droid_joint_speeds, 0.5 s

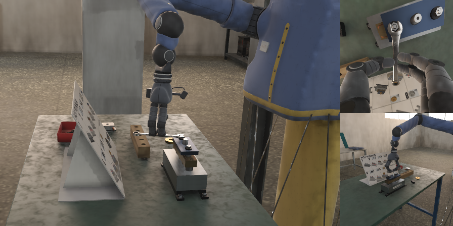R joints 106 8 -109 103 -66 9 127, 687 155 139, 5 9 -100, 52 85 10, 6, tips 0 -16 159, 15 12 161, -15 13 161. Torso joints 725. Base. Camera 1184 1355 604, -39 -88 -29, -92 39 5

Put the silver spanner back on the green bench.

[0.00, 0.01, -0.01, -0.07, 0.00, 0.02, -0.08, 1.00, 0.000, 0.000, 0.000, 0.000, 0.000, 0.000, 0.000, 0.000, 0.000, 0.000, 0.000, 0.000, 0.000]
